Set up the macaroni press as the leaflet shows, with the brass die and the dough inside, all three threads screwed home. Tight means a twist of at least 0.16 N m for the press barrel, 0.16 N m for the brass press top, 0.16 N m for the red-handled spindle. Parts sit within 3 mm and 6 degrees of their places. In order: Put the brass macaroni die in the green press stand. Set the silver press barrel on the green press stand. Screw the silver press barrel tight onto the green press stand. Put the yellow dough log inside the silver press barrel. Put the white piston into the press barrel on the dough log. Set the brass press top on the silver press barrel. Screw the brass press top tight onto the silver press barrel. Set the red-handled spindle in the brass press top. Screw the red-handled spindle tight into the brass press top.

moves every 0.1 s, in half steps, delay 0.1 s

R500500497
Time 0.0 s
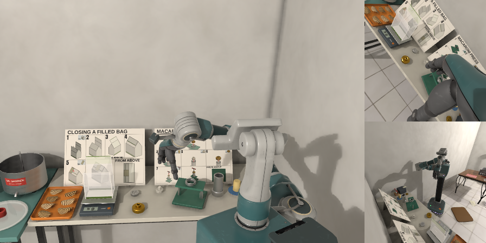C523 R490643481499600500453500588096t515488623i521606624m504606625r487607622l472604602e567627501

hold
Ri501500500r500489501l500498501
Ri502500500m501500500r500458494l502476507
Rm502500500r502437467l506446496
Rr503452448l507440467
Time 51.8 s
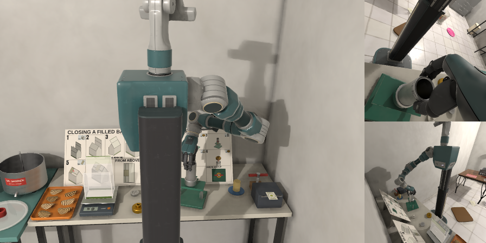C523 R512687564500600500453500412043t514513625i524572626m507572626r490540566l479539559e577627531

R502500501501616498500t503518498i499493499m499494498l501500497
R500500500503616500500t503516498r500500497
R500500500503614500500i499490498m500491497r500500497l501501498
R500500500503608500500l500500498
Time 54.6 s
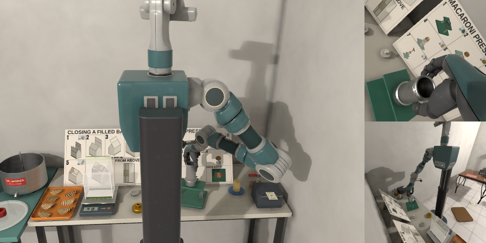C523 R513687565501600500446501584055t514511625i524581626m506582626r490541559l478541552e585637488

R498498499497406503500r500500502l501499505
R498498499497406503500r500500502e509466566
R498498499499402502500r500500502l501500503
R495498496497394503500r500500502
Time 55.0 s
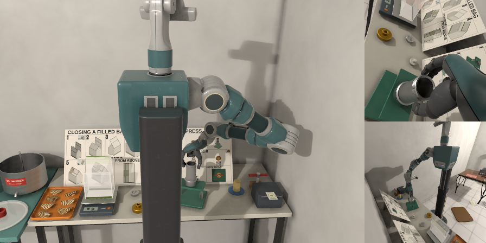C523 R513687565501600500404501529056t515511625i524582626m506583626r490541563l479539558e594623505

R495498496497386503500r500500502l500500501
R495498496497384503500
R495498496497384500500
R497498495498384499500
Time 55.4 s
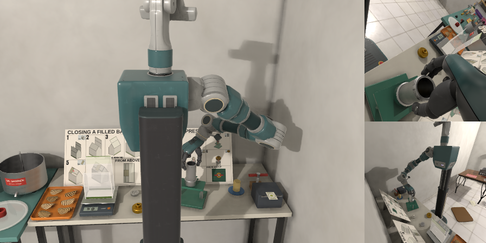C523 R512687565500600501413500450056t515511625i524582626m506583626r490541565l479539559e585626520

R497498495498390499500
R498498496498412499500
R500498497498438499500
R500500497498468499500
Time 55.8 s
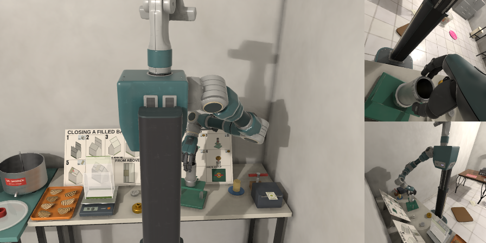C523 R512687564499600501466500406056t515511625i524582626m506583626r490541566l479539559e574627534

hold
hold
R498500499500504497500t500501500i500499500m500498500
R497500497500510497500t500507500i500493500m500493500
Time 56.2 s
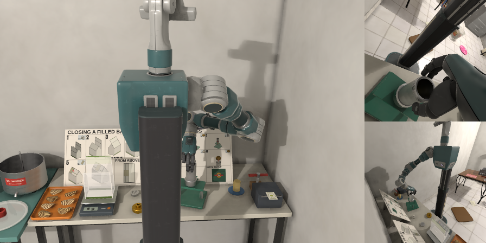C523 R513687564500600500485500401056t515511625i524582626m506583626r490541566l479539559e572627536

R497500497501526498500t500512500i500488500m500487500
R498498499500542500500t500511500i500488500m500487500
R500498497500566500500t500498500i500490500m500487499
R498500499503588500500t502505499i499498499m500499498
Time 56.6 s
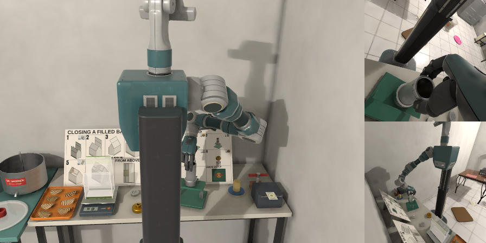C523 R512687564501600500468500405042t514516625i524573626m506573627r490541566l479539559e574628534

R502500501504598498500t503513498i499497499m500498498r500500497l500500498
R503500503503598500500t504519497i499496498m500497497l501500497
R502500501503598500500t504516498m500494498r500500497
R500498500503600500500t503516497i499490498m500491497r500500497l501501497
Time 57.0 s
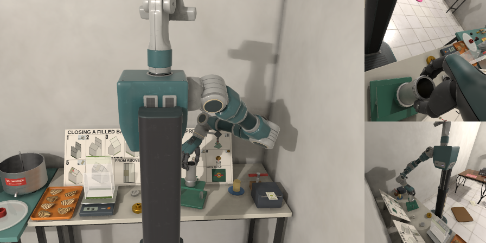C523 R512687565501600500416501446042t514517624i524574626m506573626r490541563l479539558e584627521

R501498498503600500500
R501498498503596500500r500500497l500500498
R501498498503580500500t503515498r500500497l500500498
R500498500503562500500
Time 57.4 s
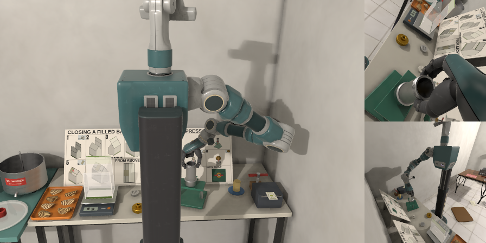C523 R512687565501600499401501515041t514518624i525574625m506574625r490541560l479540555e593624507

R498498499503536500500i498489498r500501498l500501498
hold
hold
Rr499501499l500501499
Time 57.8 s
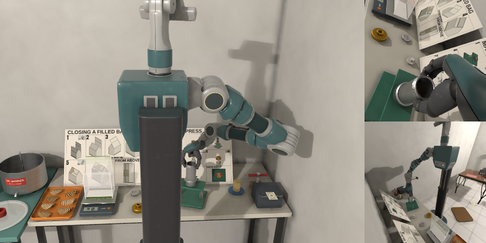C523 R513687565500600500410500543041t515517625i524574625m506573625r491541557l479541552e594624502

R500498497500504500500t502518497i498488498m499490498
R500498497500522500500t502522495i498486497m499489497r499501499
R500498497501540498500t502523495m500488497r500501499
R500498497501542498500
